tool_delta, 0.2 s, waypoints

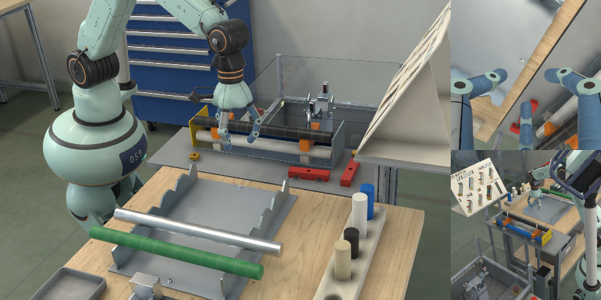R -47 649 1167, -4 99 -10, 44 11 89, 57, tips 0 -37 147, 32 18 147, -32 19 146. Base. Camera 1687, -5 50 86, 99 11 0

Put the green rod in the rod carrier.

R502442506497500500501t500500500i501500500m500500500 B500500500
